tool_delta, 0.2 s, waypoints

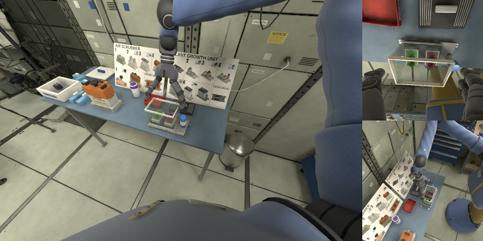R -85 412 469, -13 92 -38, 95 0 -32, 152, tips 0 -100 172, 15 99 173, -15 99 173. Camera 576, 0 77 64, 100 0 0

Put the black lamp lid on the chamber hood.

R534513480499505499500t500500500i500500500m500500500
